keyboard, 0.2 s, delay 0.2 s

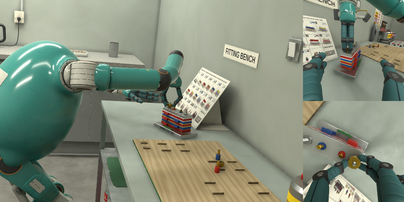R 145 455 1838, 0 100 0, -91 0 42, 22, tips 0 -20 145, 12 20 147, -12 19 146. L 32 454 1877, 84 9 -53, -53 0 -84, 126, tips 0 75 145, 12 -74 147, -12 -74 147. Base. Camera 583, 3 24 97, 99 -11 0

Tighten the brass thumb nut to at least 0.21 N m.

R> z9 thumb 0 -3 0 index 0 3 0 middle 0 3 0
